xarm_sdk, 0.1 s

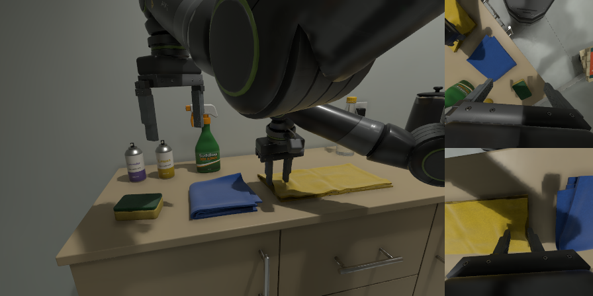R 489 -284 30, 9 -17 -98, 72 70 -6, 36. L 598 -43 209, 0 0 -100, 0 100 0, 110. Camera 299 244 286, 55 -79 -29, -83 -56 -4
right.set_servo_cartesian([489.3, -283.9, 30.3, -176.6, 10.8, 134.8])
right.set_gripper_position(281)
left.set_servo_cartesian([598.1, -42.7, 209.4, 179.9, -0.1, -179.8])
left.set_gripper_position(850)

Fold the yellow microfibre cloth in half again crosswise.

right.set_servo_cartesian([492.2, -281.0, 35.0, -173.3, 14.5, 135.5])
left.set_servo_cartesian([598.4, -42.4, 209.1, 180.0, -0.1, -179.8])
